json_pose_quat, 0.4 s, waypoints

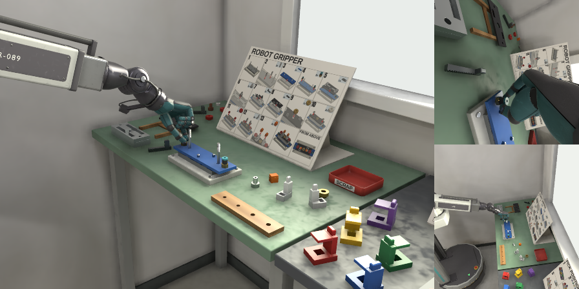R 647 -197 57, 6 -48 -87, 99 13 -1, 0, tips 13 37 121, 16 59 122, 6 32 76, -8 29 69, -16 30 60. Base. Camera -281 -968 529, 76 53 -38, 58 -82 0
{"arm": {"position": [0.647, -0.197, 0.057], "rotation": [0.187, 0.637, 0.729, -0.168], "gripper": 0.000, "thumb": [0.013, 0.037, 0.121], "index": [0.016, 0.059, 0.122], "middle": [0.006, 0.032, 0.076], "ring": [-0.008, 0.029, 0.069], "little": [-0.016, 0.030, 0.060]}, "base": [0.000, 0.000, 0.000]}

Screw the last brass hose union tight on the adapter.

{"arm": {"position": [0.649, -0.196, 0.058], "rotation": [0.124, 0.840, 0.477, -0.227], "thumb": [0.019, 0.057, 0.114], "index": [0.019, 0.043, 0.117], "middle": [0.007, 0.032, 0.071], "ring": [-0.008, 0.029, 0.064], "little": [-0.016, 0.031, 0.057]}}
